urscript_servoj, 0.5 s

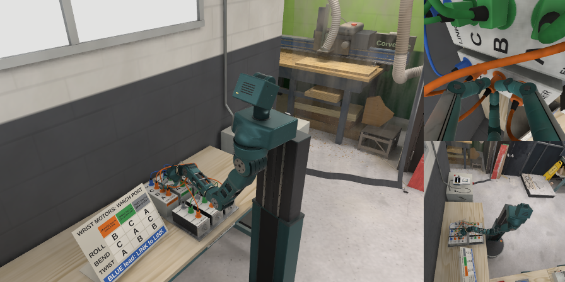R joints 90 24 79 12 -38 -157, 152 -599 144, 43 -44 -79, 33 89 -32, 13, tips 0 -17 152, 8 5 148, -15 9 152. Torso joints 757. Base. Camera 852 757 1252, -54 -69 -48, -78 62 -2
servoj([1.5787, 0.4235, 1.3869, 0.2040, -0.6633, -2.7447])
rq_move(233)
set_thumb([0.000, -0.017, 0.152])
set_index([0.008, 0.005, 0.148])
set_middle([-0.015, 0.009, 0.152])
set_torso([0.757])
set_base([0.000, 0.000, 0.0000])

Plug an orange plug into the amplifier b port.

servoj([1.5762, 0.4254, 1.3591, 0.2069, -0.6405, -2.7490])
rq_move(254)
set_thumb([0.000, -0.002, 0.144])
set_index([-0.001, -0.001, 0.142])
set_middle([0.005, -0.003, 0.140])
set_base([0.000, 0.000, 0.0005])
